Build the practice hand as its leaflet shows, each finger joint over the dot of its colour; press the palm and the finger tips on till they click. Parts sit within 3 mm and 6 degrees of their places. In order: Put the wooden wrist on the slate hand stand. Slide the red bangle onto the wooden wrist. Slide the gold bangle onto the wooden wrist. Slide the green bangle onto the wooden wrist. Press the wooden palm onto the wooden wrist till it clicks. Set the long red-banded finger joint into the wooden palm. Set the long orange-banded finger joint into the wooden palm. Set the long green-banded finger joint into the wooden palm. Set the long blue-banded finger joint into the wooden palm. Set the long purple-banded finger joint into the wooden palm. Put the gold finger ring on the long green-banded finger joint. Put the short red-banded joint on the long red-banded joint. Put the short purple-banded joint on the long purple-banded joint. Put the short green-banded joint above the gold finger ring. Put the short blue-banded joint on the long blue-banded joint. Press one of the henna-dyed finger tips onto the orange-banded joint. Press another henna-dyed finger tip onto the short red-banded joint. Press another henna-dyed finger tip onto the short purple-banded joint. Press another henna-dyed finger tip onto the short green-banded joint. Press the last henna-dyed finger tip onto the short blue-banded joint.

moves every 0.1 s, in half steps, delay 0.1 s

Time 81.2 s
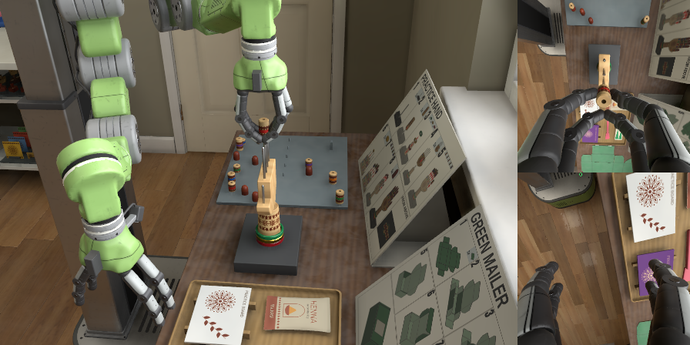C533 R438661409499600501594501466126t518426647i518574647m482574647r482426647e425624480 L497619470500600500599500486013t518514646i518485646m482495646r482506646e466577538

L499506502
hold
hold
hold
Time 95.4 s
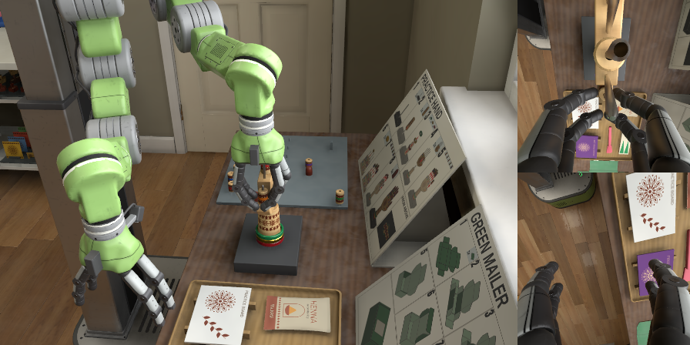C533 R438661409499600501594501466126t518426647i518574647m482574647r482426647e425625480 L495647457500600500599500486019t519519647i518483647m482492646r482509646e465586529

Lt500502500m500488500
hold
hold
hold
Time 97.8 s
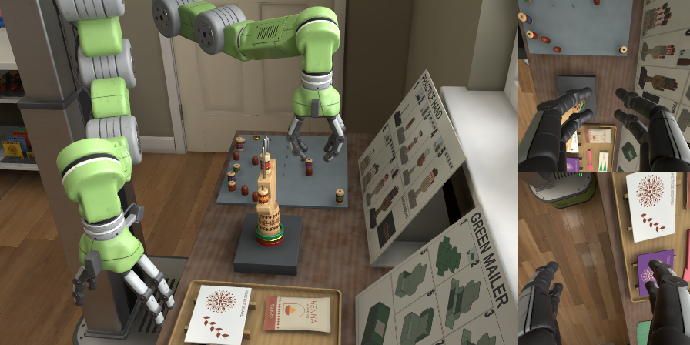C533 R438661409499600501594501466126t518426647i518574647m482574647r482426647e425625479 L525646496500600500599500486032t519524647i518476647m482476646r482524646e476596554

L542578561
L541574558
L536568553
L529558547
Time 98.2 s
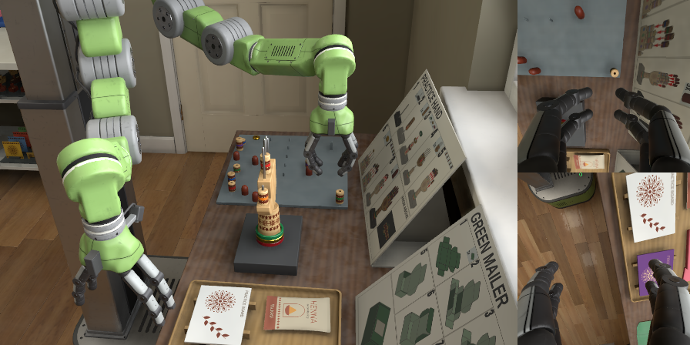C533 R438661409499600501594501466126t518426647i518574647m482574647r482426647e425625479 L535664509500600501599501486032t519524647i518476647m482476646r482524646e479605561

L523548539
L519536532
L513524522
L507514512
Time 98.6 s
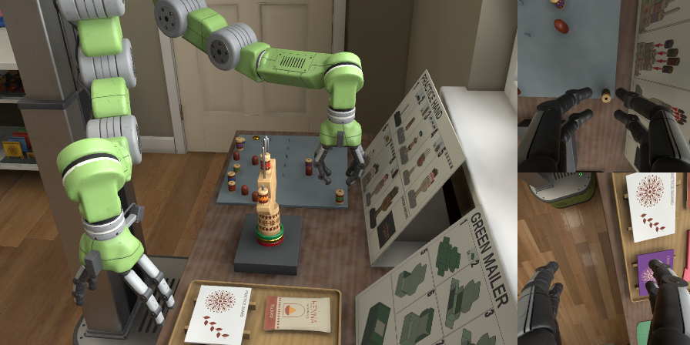C533 R438661409499600501594501466126t518426647i518574647m482574647r482426647e425625479 L541675517500600500599500486032t519524647i518476647m482476646r482524646e481610565

hold
L499500504
hold
hold
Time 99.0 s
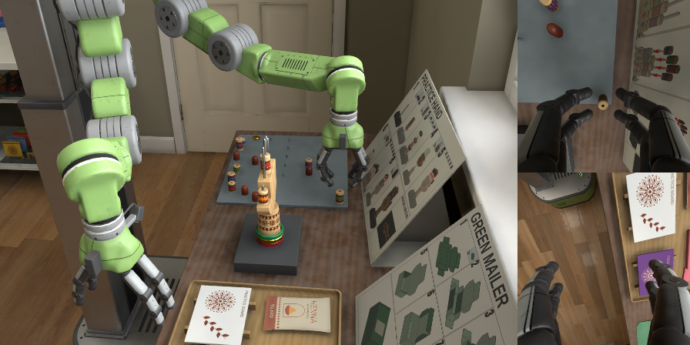C533 R438661409499600501594501466126t518426647i518574647m482574647r482426647e425625479 L542677518500600500599500486032t519524647i518476647m482476646r482524646e481610566

hold
hold
L500498500
hold
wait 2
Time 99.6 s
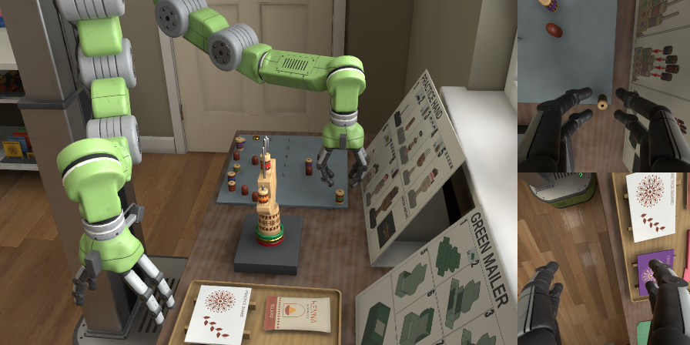C533 R438661409499600501594501466126t518426647i518574647m482574647r482426647e425625479 L542677518500600500599500486032t519524647i518476647m482476646r482524646e481610566

L497512503t500498500i500502500m500501500r500498500
L497524503t500494498i500508498m500507498r500493498
L499532504t500499500i500502500m500501500r500499500
L499534502
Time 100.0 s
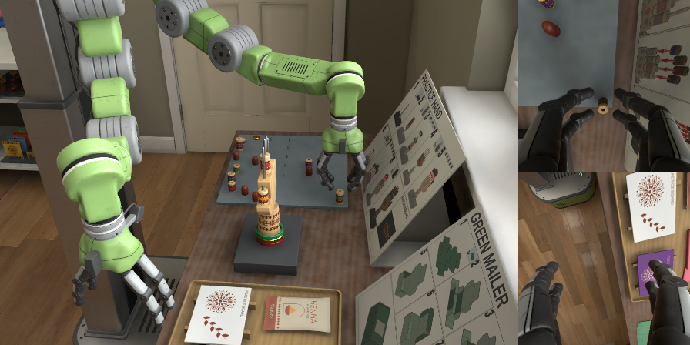C533 R438661409499600501594501466126t518426647i518574647m482574647r482426647e425625479 L542681518500600501599500486025t519520646i518480646m482479645r482521646e481611566

L499526502m500498501r500502501
L498516501
L499506504i500499500
hold
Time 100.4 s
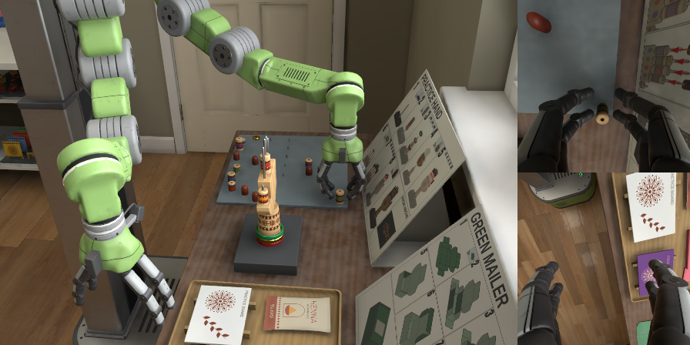C533 R438661409499600501594501466126t518426647i518574647m482574647r482426647e425625479 L542686518500600501599500486028t519522647i518478647m482477646r482523646e482612565

hold
L498498501t500497500i500503500m500502500r500498500
Lt500495500i500505500m500504500r500496500
Lt500495500i500505500r500496500
Lt499495500i500505500m500504500r500496500
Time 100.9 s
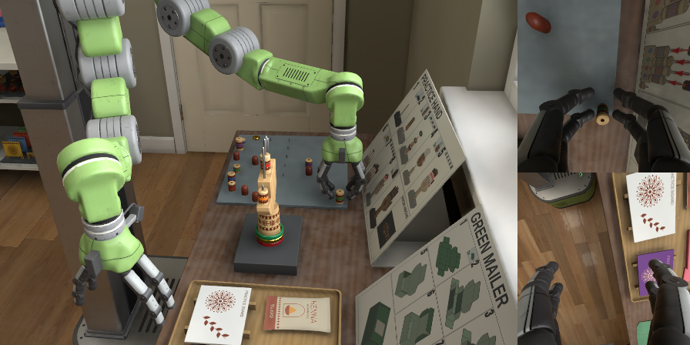C533 R438661409499600501594501466126t518426647i518574647m482574647r482426647e425625479 L542686519500600500599500486024t519520647i518480647m482479646r482521646e482612566

Lt499495500i500505500m500504500r500496500
Lt500495500i500505500m500504500r500496500
Lt500495500i500505500m500504500r500496500
Lt500495500i500505500m500504500r500495500
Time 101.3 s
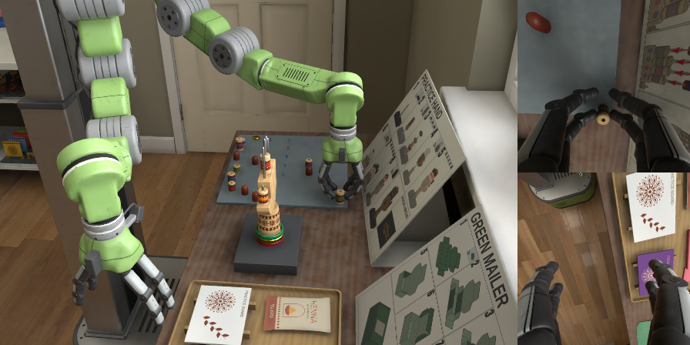C533 R438661409499600501594501466126t518426647i518574647m482574647r482426647e425625479 L542686519500600500599500486011t518513647i518486647m482484646r482516646e482612566

Lt500495500i500505500m500499500r500501500
Lt500495500i500505500m500499500r500501500
Lt500495500i500505500
Lt500499499i500502499m500504499r500496499
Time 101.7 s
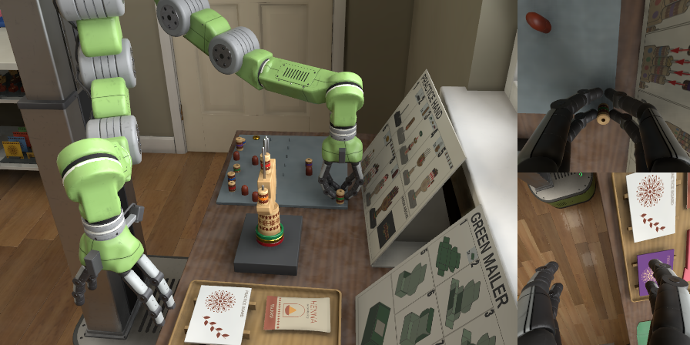C533 R438661409499600501594501466126t518426647i518574647m482574647r482426647e425625479 L542686519500600500599500486000t518507647i518491647m482483647r482516647e482612566

Lt500495497i500508496m500510497r500489497
Lt500492496i500513494m500515495r500484495
Lt500491496i500513494m500515494r500484494
Li500513494r500485494
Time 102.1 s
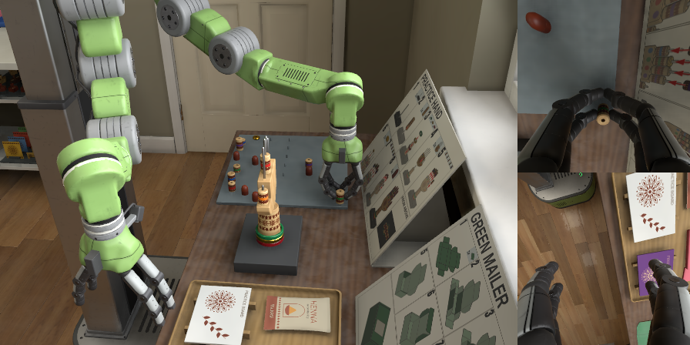C533 R438661409499600501594501466126t518426647i518574647m482574647r482426647e425625479 L542686519500600500599500486000t518505646i518494646m482485647r482514647e482612566

hold
hold
L499490502
L498480501
L494466500
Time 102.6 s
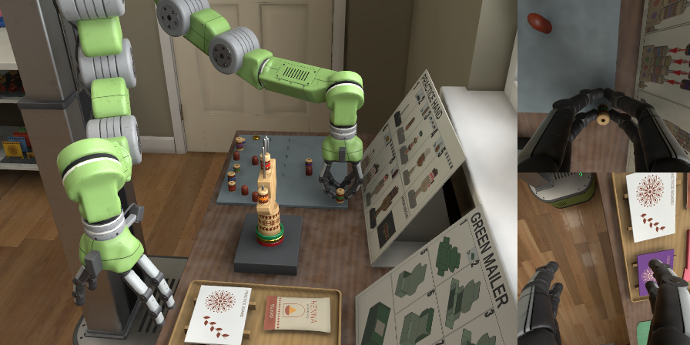C533 R438661409499600501594501466126t518426647i518574647m482574647r482426647e425625479 L542685518500600500599500486000t518505646i518494646m482485646r482514647e482612566

L489452495
L481434487
L468424479
L460416471
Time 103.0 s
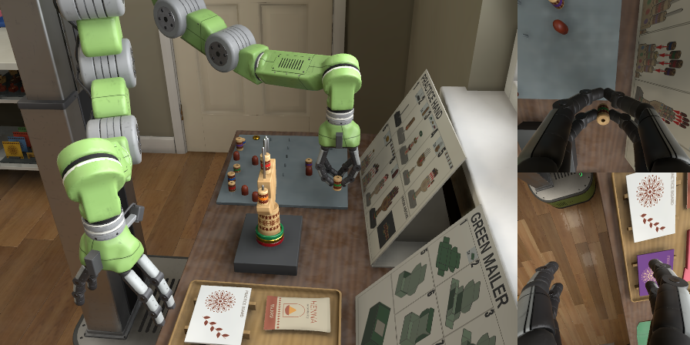C533 R438661409499600501594501466126t518426647i518574647m482574647r482426647e425625479 L539673516501600500599499486000t518505646i518494646m482485646r482514647e480611566

L453412465
L449412460
L447414459
L449412460
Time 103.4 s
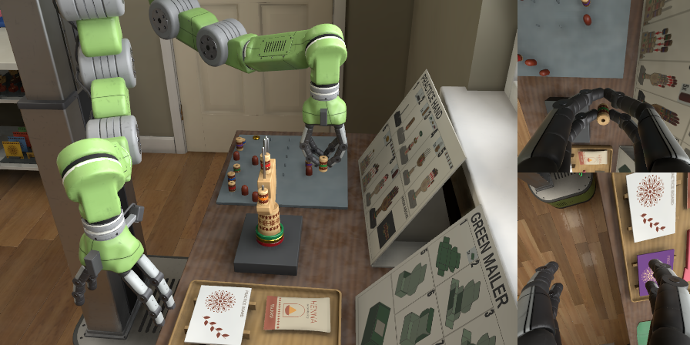C533 R438661409499600501594501466126t518426647i518574647m482574647r482426647e425625479 L529655508501600500599499486000t518505646i518494646m482485646r482514647e475606563

L448414462
L446416461
L445416459
L445416459
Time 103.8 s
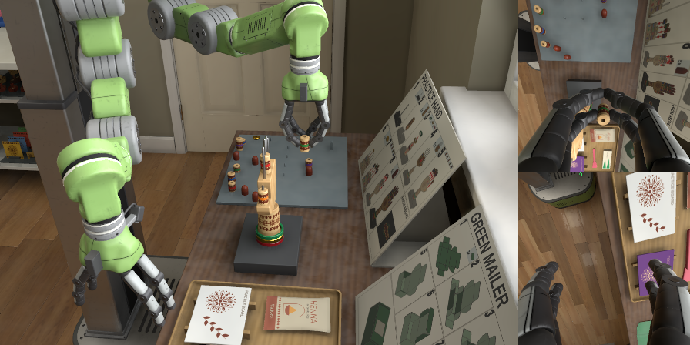C533 R438661409499600501594501466126t518426647i518574647m482574647r482426647e426625479 L519639501501600500599499486000t518505646i518494646m482485646r482514647e472597558

L447422459
L448434462
L449448464
L455468468
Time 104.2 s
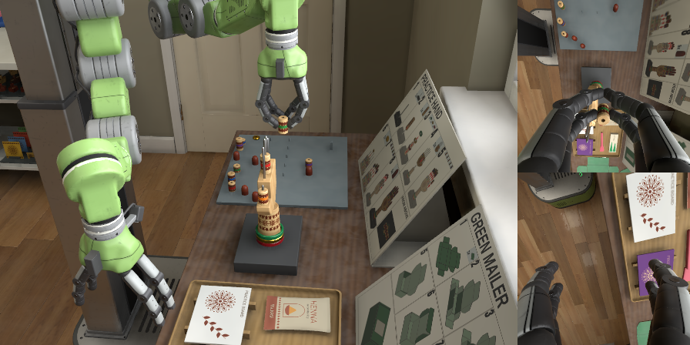C533 R438661409499600501594501466126t518426647i518574647m482574647r482426647e425625479 L507621490501600500599500486000t518505646i518494646m482485646r482514647e468585552

L460484471
L474494483
L485498494
hold
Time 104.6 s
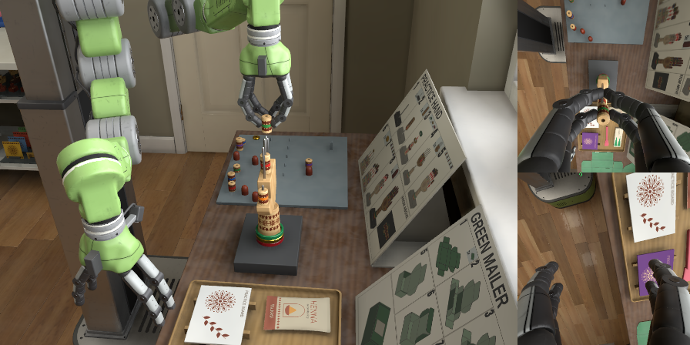C533 R438661409499600501594501466126t518426647i518574647m482574647r482426647e426625479 L500618485500600501599500486000t518505646i518494646m482485646r482514647e465581548

hold
hold
L498506501
L498512499
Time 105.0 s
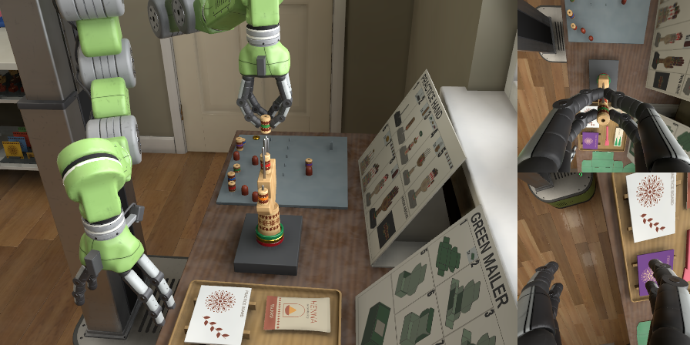C533 R438661409499600501594501466126t518426647i518574647m482574647r482426647e426625479 L500618484500600500599500486000t518505646i518494646m482485646r482514647e465582548

L498512499
L499508502
L499506504
L497504503
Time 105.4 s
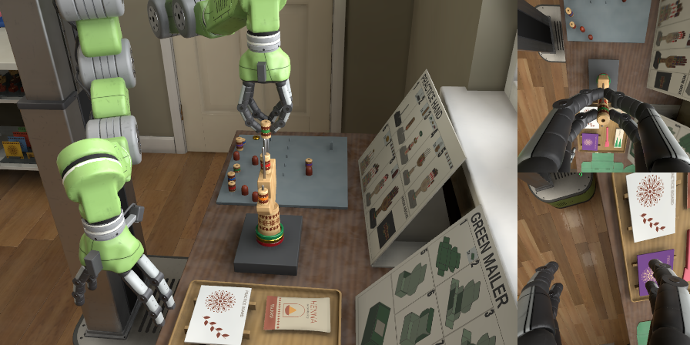C533 R438661409499600501594501466126t518426647i518574647m482574647r482426647e425625479 L500621484500600500599500486000t518505646i518494646m482485646r482514647e465584548

L497502503
hold
L499500502
hold
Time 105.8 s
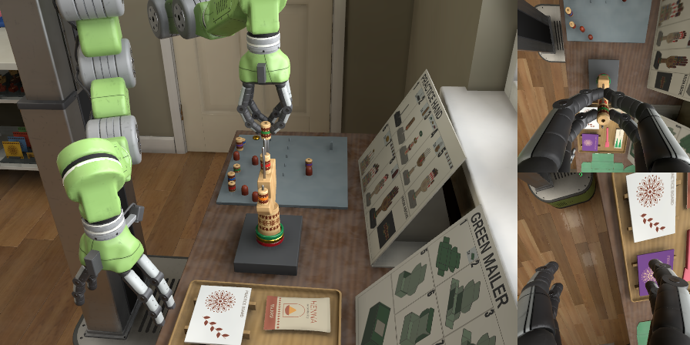C533 R438661409499600501594501466126t518426647i518574647m482574647r482426647e426625479 L500621484500600500599500486000t518505646i518494646m482485646r482514647e465584548

hold
L497500503
L497512503
L499526504
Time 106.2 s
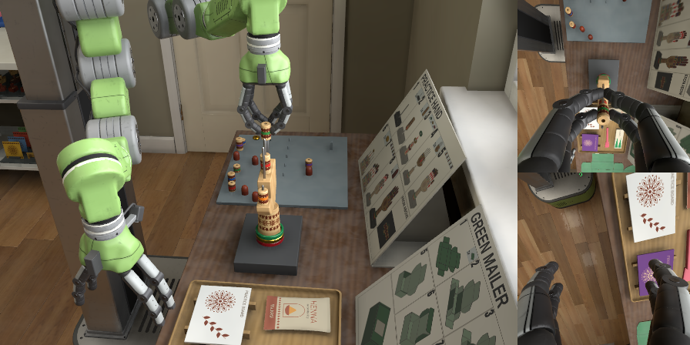C533 R438661409499600501594501466126t518426647i518574647m482574647r482426647e425625479 L500622484500600500599500486000t518505646i518494646m482485646r482514647e465585548

L499544502
L499554502
L497552503
L497542503
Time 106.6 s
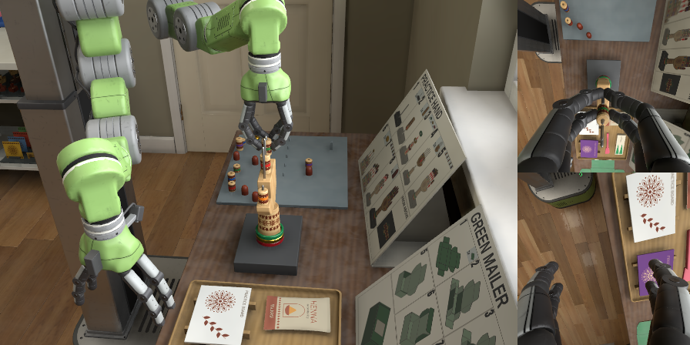C533 R438661409499600501594501466126t518426647i518574647m482574647r482426647e425625479 L500632484500600501599500486000t518505646i518494646m482485646r482514647e465592548

L498528501
L499516502i500512494
L497506503t500498498i500506496m500510496r500491496
Lt500509500i500493500m500500499r500501499
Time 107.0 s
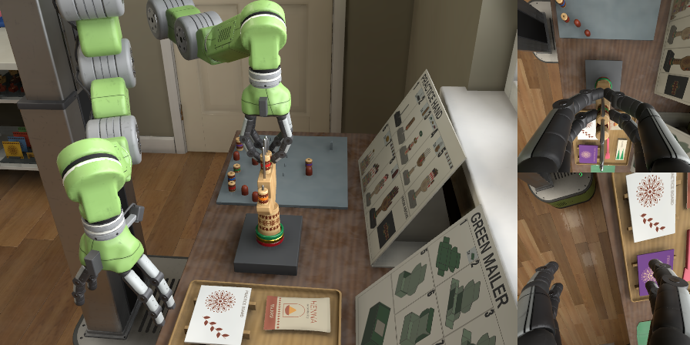C533 R438661409499600501594501466126t518426647i518574647m482574647r482426647e426625479 L500637484500600501599500486000t518505646i518494646m482485646r482514647e464597549

Lt500516501i500485501m500493500r500508500
Lt500515501i500484501m500492500r500508500
Li500489501m500493501r500508501
Lm500497500r500503500
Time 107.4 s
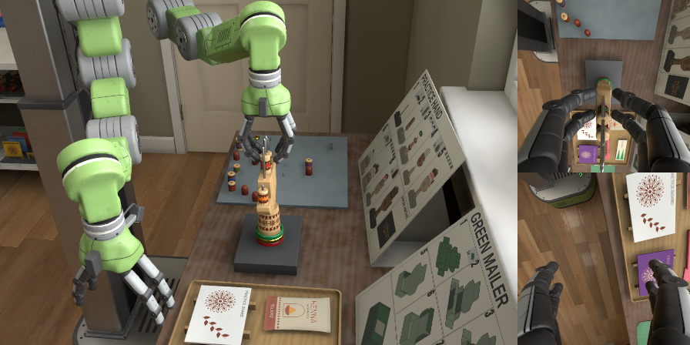C533 R438661409499600501594501466126t518426647i518574647m482574647r482426647e426625479 L499638484500600500599500486024t518521647i518481646m482479646r482521647e464597549

hold
hold
L499498502
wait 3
L497488503
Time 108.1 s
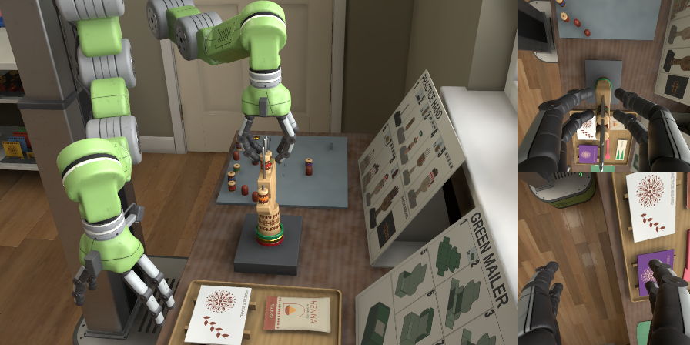C533 R438661409499600501594501466126t518426647i518574647m482574647r482426647e425625479 L500638484500600500599500486028t518522647i518478647m482477646r482522646e464597549

L497474503
L498452501
L499436502
L499432504
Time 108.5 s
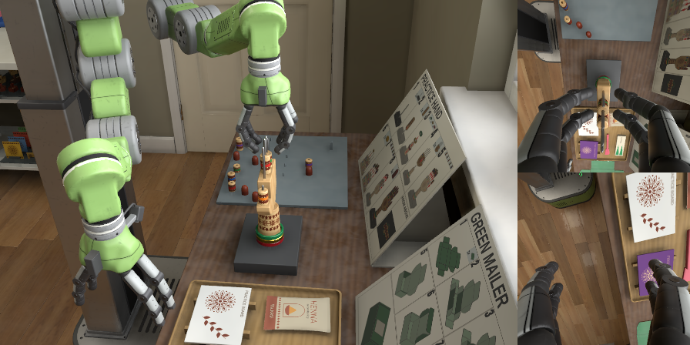C533 R438661409499600501594501466126t518426647i518574647m482574647r482426647e425625479 L499630484500600500599500486028t518522647i518478647m482477646r482522646e464593549

L496440507t500502500i500498500m500498500r500502500
L491462520500492500500
L483488535500484500500i500498500
Re501502498 L476522552500476500500e474498551
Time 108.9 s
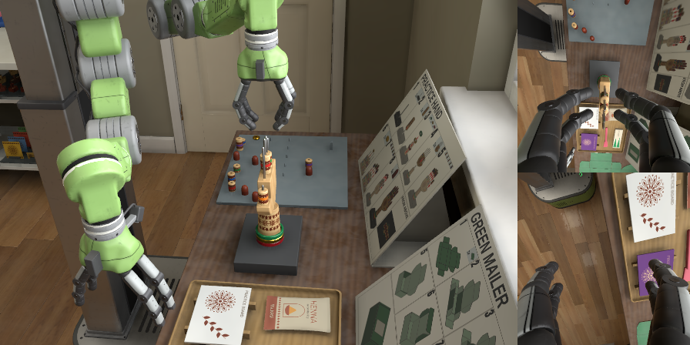C533 R438661409499600502594501466126t518426647i518574647m482574647r482426647e425625479 L498620487500600500599500490031t518524647i518476647m482476646r482524647e464585550

L471548565502468501500e467518564
L467564572502464501500e466550566
L466572574502462501500e466570566
L466574574499462502500
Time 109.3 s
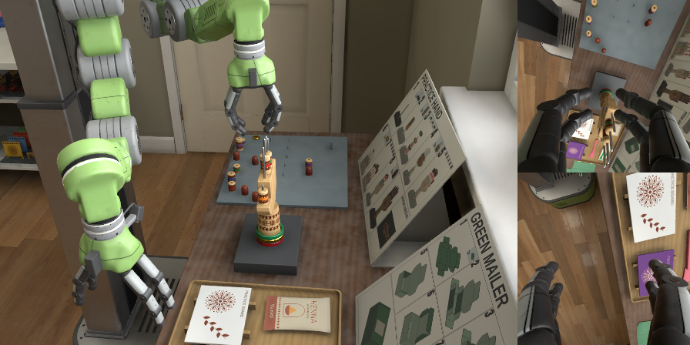C533 R438661409499600501594501466126t518426647i518574647m482574647r482426647e426625479 L492631500501600500599499514032t518524647i518476647m482475646r482524647e457590563

L466576574501464502500
L466578574502464501500
L464578573502464501500
L464576573502464501500
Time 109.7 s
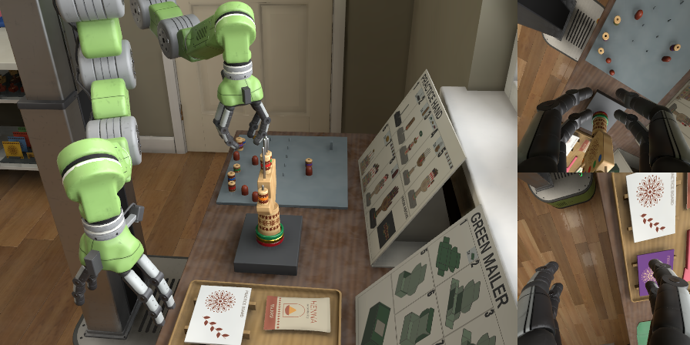C533 R438661409499600502594501466126t518426647i518574647m482574647r482426647e426625479 L485647516500600499592500540032t518524647i518476647m482475646r482524647e449606578

Re500498500 L465576571502464501500e461550568
L467576572502464501500
L467574570502464501500
L471566565500464500500
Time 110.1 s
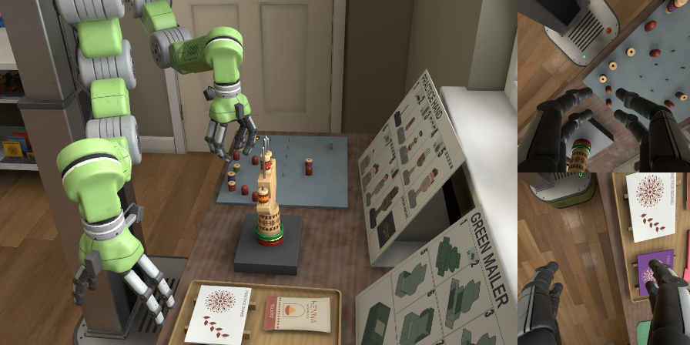C533 R438661409500600502594501466126t518426647i518574647m482574647r482426647e426625479 L478664531500600500577500564032t518524647i518476647m482475646r482524647e440618594

L475558556500466500500
L480548544499472502500
L485538535500480500500
L490524524500488500500
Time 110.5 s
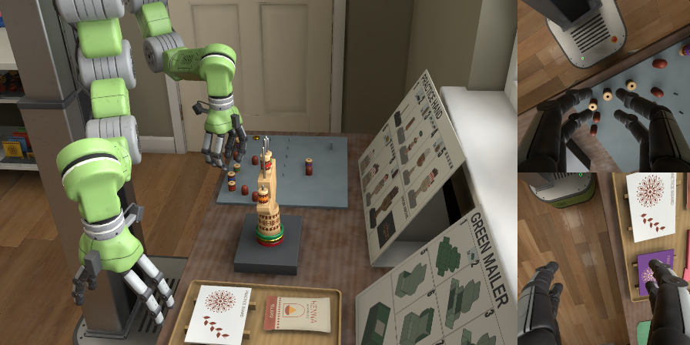C533 R438661409500600501594501466126t518426647i518574647m482574647r482426647e426625479 L473676542500600500560500580032t518524647i518476647m482475646r482524647e433625606

L492514514
L496506507
hold
hold
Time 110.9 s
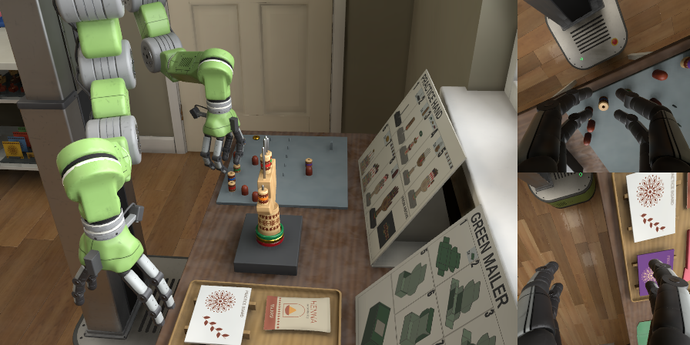C533 R438661409500600501594501466126t518426647i518574647m482574647r482426647e426625479 L472679545500600500557500582032t518524647i518476647m482475646r482524647e430627609

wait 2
L499510502t500499500i500502500m500502500r500498500
L499520504t500495498i500508498m500507498r500493498
L499526504t500499500i500502500m500501500r500499500
L499528502t500496499i500506499m500505499r500495499
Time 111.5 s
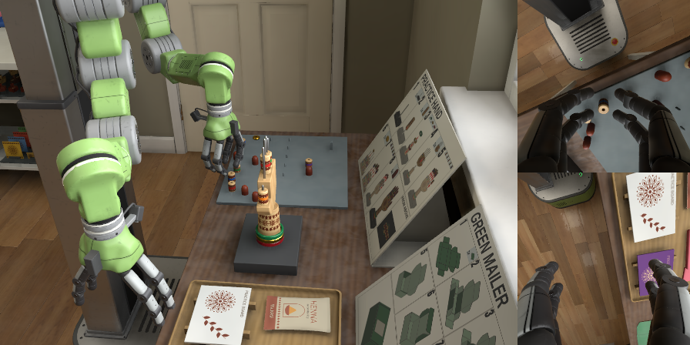C533 R438661409500600501594501466126t518426647i518574647m482574647r482426647e426625479 L472682545500600500558500582026t518522646i518480646m482479645r482521646e430627609

L499522502t500501501i500497501m500498501r500502501
L499514502
hold
hold
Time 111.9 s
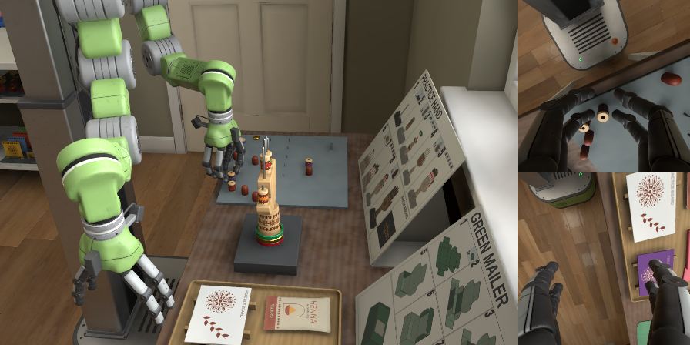C533 R438661409500600501594501466126t518426647i518574647m482574647r482426647e426625479 L472686545500600500557500582027t518522646i518478647m482478646r482522646e430629610

L499500502
Lt500495500i500505500m500504500r500495500
hold
Lt500495500i500505500m500504500r500495500
Lt500495500i500505500m500504500r500495500
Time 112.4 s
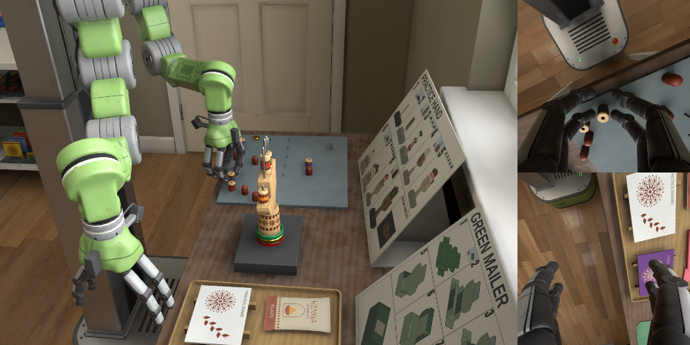C533 R438661409500600501594501466126t518426647i518574647m482574647r482426647e426625479 L472686545500600500558500582020t518518647i518482647m482481646r482518647e430629610

Lt500495500i500505500m500504500r500495500
Lt500495500i500505500m500504500r500495500
Lt500495500i500505500m500499500r500499500
Lt500495500i500505500m500499500
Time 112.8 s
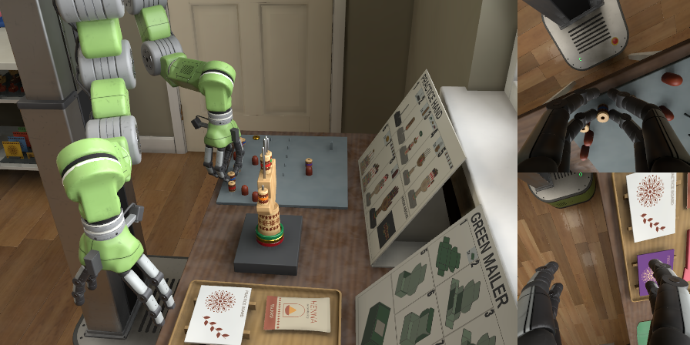C533 R438661409500600501594501466126t518426647i518574647m482574647r482426647e426625479 L472686545500600500558500582009t518512647i518487647m482483647r482515647e430629610

Lt500495500i500506500r500500499
Lt500495500i500506500
Lt500499500i500501500m500502500r500498500
Lt500497498i500505497m500507498r500493498
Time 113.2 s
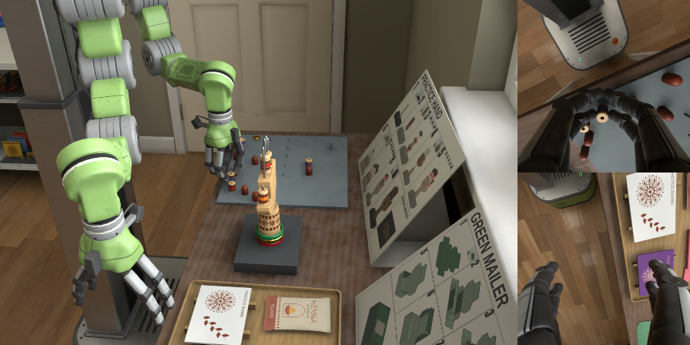C533 R438661409500600501594501466126t518426647i518574647m482574647r482426647e426625479 L472686545500600500558500582000t518506647i518492647m482482647r482515646e430629610

Lt500494497i500510495m500512496r500488496
Lt500492496i500512494m500514495r500486495
Lm500513495r500487494
hold
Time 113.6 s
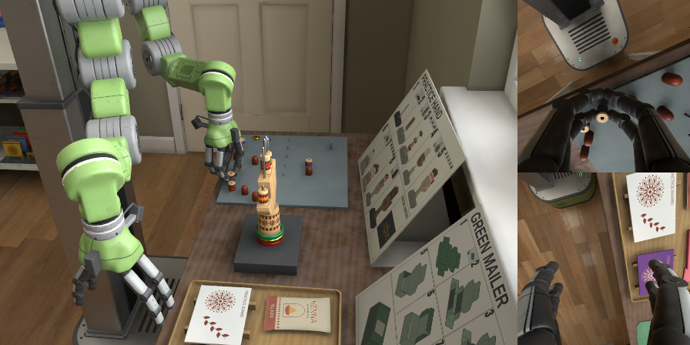C533 R438661409500600501594501466126t518426647i518574647m482574647r482426647e426625479 L472686545500600500558500582000t518505646i518494646m482484646r482513646e430629610

hold
hold
L499490502
L499478502
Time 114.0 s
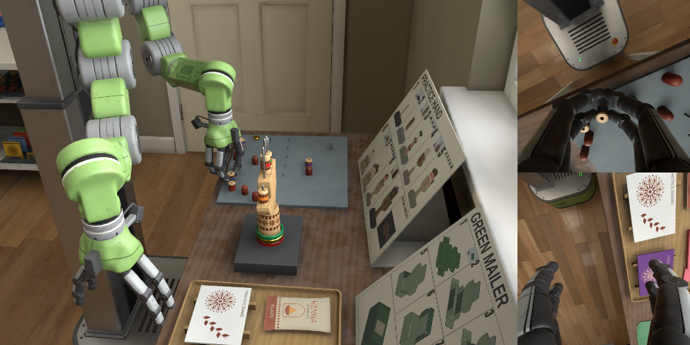C533 R438661409500600501594501466126t518426647i518574647m482574647r482426647e426625479 L472686545500600500558500582000t518505646i518494646m482484646r482513646e430629610

L501462498
L504446491502504501500
L513430474502516501500
L524420457500528500500
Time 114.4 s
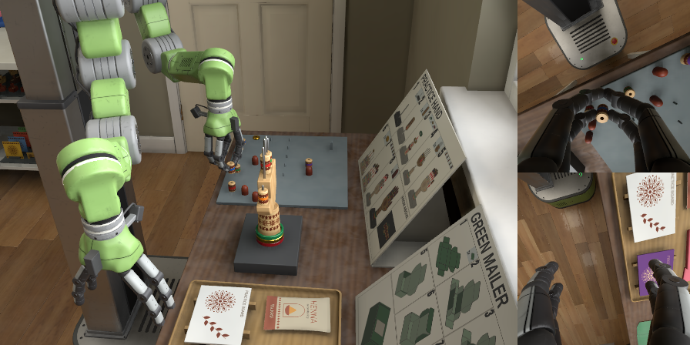C533 R438661409500600501594501466126t518426647i518574647m482574647r482426647e426625479 L473676543500600500560500580000t518505646i518494646m482484646r482513646e431627608

L529416444500534500500e539454438
L533416436500536500500
L535418431500536500500
L535418429500536500500
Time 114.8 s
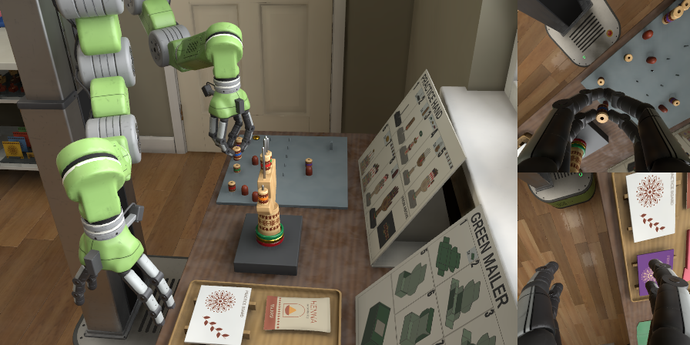C533 R438661409500600502594501466126t518426647i518574647m482574647r482426647e426624479 L479658530500600500578500562000t518505646i518494646m482484646r482513646e439618595

L535418429500536500500
L537420431498538499500
L537420431498538499500
L534420432498536499500
